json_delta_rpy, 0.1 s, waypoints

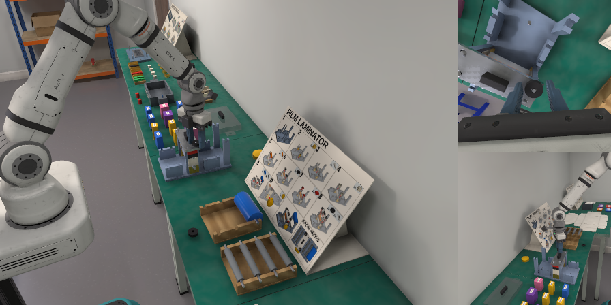R 553 143 128, 0 0 -100, 45 -89 0, 39. Base. Camera 205 -889 789, 35 76 -55, 90 -43 -3

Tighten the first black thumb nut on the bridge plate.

{"arm": {"position": {"x": 0.1, "y": 0.6, "z": 0.9}, "rotation": {"roll": 0.0, "pitch": 0.0, "yaw": 24.2}}, "base": {"forward": -0.4, "left": 0.0, "turn_left": 0.0}}
